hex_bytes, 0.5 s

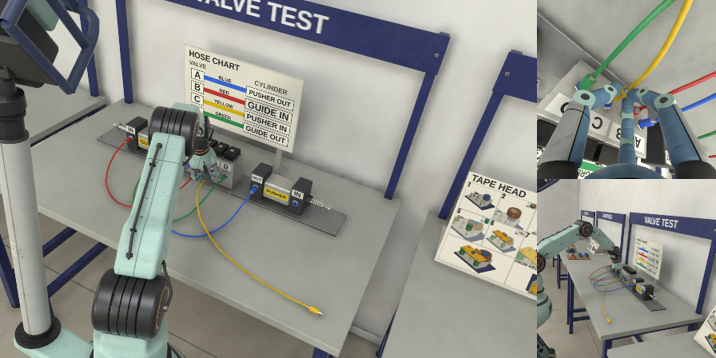R -115 962 1260, 9 95 30, -98 3 20, 7, tips 0 -16 149, 3 7 144, -9 7 147. Base. Camera 1032, 6 60 80, 99 -11 0

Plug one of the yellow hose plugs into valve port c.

7C37F78147F87F7815FFF800800800800800800800800800800800800
